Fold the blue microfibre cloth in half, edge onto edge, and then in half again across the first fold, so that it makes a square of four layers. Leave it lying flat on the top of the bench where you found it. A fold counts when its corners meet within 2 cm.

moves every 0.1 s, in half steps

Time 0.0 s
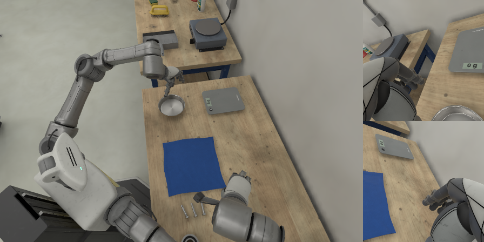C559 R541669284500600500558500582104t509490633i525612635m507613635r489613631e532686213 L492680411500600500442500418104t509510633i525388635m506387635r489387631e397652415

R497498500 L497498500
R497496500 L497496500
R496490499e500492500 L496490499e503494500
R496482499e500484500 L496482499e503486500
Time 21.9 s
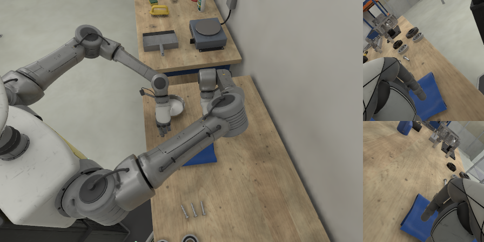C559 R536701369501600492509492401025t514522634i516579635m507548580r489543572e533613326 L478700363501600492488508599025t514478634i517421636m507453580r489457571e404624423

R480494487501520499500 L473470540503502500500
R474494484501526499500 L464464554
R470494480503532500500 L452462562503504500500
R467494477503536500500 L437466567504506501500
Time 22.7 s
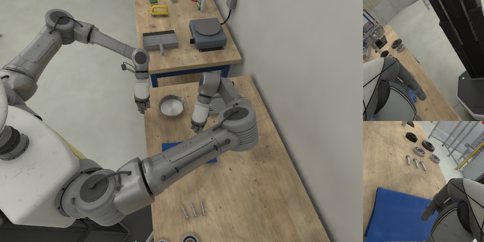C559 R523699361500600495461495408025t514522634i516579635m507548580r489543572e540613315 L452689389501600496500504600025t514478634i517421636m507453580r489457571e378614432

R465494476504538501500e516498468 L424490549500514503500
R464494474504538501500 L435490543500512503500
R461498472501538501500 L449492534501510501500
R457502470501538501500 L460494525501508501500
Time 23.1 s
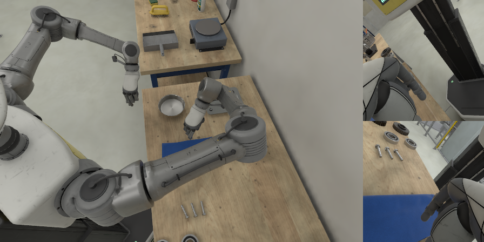C559 R515699356499600497437497423025t514522634i516579635m507548580r489543572e544612307 L439687398501600496508504600025t514478634i517421636m507453580r489457571e366612434

R455506469501538501500 L475498515
R452510466500538503500
R451512465500540503500
R451512465501540501500 L500498497501500501500
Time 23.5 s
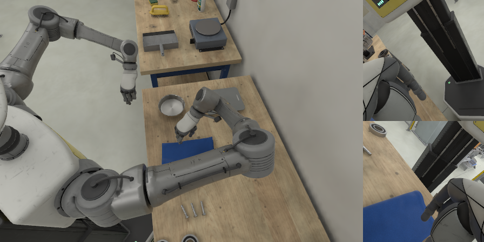C559 R505701349498600498417497444025t514522634i516579635m507548580r489543572e547614297 L437687399500600496509504599025t514478634i517421636m507453580r489457571e364611434

R449510466501538501500
R448510465501538501500
R449512466501538501500
R449516466501536501500
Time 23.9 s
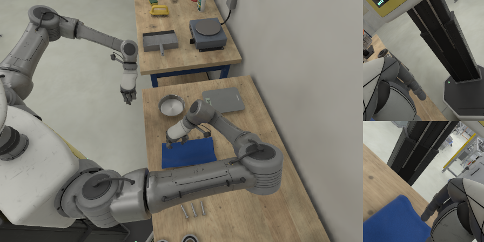C559 R494704342498600499405498469025t514522634i516579635m507548580r489543572e549615288 L437687399500600496509504600025t514478634i517421636m507453580r489457571e364611434

R455518469500534503500
R461520472502530504500e505506472
R472526480501520501500e504512484
R486532492e503522500
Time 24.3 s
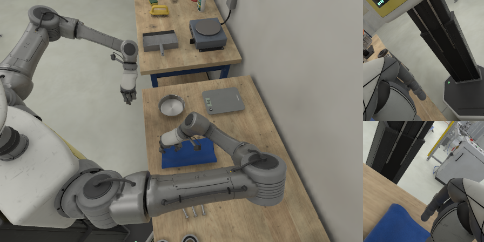C559 R487709338497600499401497487025t514522634i516579635m507548580r489543572e550616282 L438687399500600496509504600025t514478634i517421636m507453580r489457571e364611434

R494526497501502501500e502520504
R497512497
hold
hold
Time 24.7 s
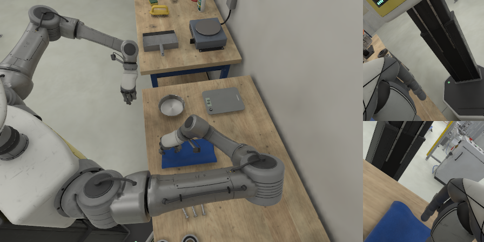C559 R487712337496600500401496488025t514522634i516579635m507548580r489543572e550619282 L438687399500600496509504600025t514478634i517421636m507453580r489457571e364611434

hold
R497512500
R499530499
R499538499
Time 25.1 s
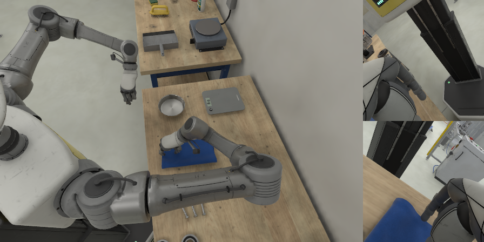C559 R487716337496600499401496488025t514522634i516579635m507548580r489543572e550621283 L438687399500600496509504600025t514478634i517421636m507453580r489457571e364611434

R497534497
R497522497
R497512497
hold
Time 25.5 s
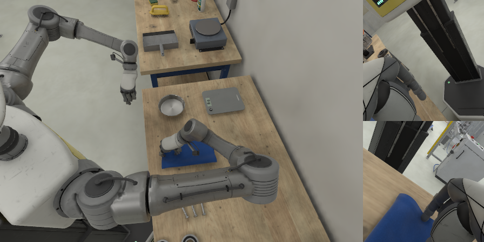C559 R487719337497600500401497488026t514521634i516579635m507548580r489543572e550623284 L437687399500600496509504600025t514478634i517421636m507453580r489457571e364611434

R499506499t500501501
Ri499502501
R500506497
hold
R499506499t500501500i500499500
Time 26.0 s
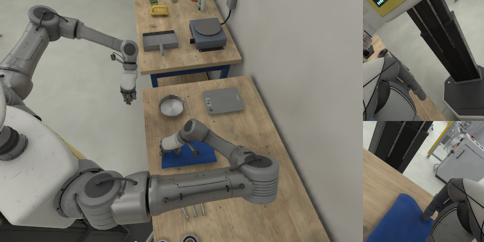C559 R487719337497600500401497488025t514522634i516579636m507547580r489543572e550623284 L437687399500600496509504600025t514478634i517421636m507453580r489457571e364611434

Rt501504500i500495500
Rt501505500i500493500
hold
R497506497t501506500
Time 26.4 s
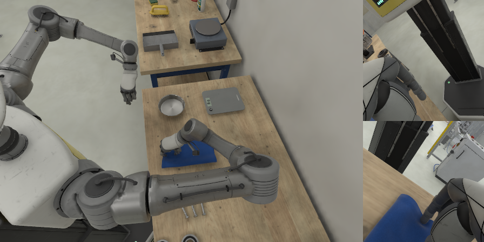C559 R487719337497600500401497488021t514523634i516574636m507547580r489543572e550623284 L437687399500600496509504600025t514478634i517421636m507453580r489457571e364611434

Rt501511498i502488497m500500499r500500499
Rt502523494i503477493m500500496r500500497
Rt503533488i505469487r500500497
Rt503530488i505474487m500500497r500500497
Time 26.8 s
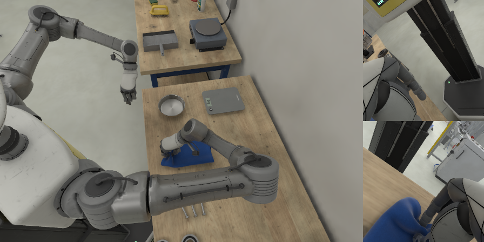C559 R487720337497600500401497488000t517538631i520559632m507548576r489543569e550624284 L438687399500600496509504600025t514478634i517421636m507453580r489457571e364611434

Rt502526489i504476488m500500497r500500497
R497504497t502525490m500500497r500500497
Rt502526489i504475488m500500497r500500497
R499506499t502527489m500500497r500501497
